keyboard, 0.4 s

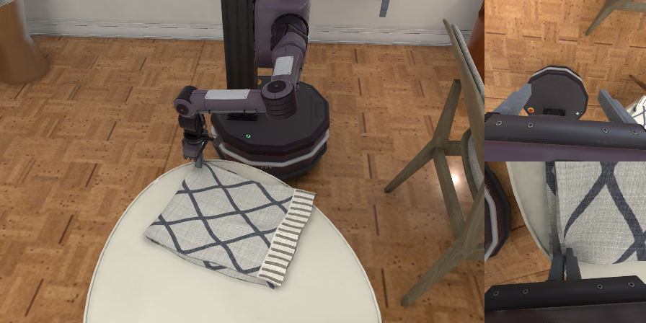R -187 1112 1084, 1 100 4, -35 5 -94, 3. L 444 724 1433, 0 100 0, -11 0 -99, 110. Camera 1489, -2 71 70, 100 3 0

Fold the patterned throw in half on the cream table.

R> d2 w6 x3
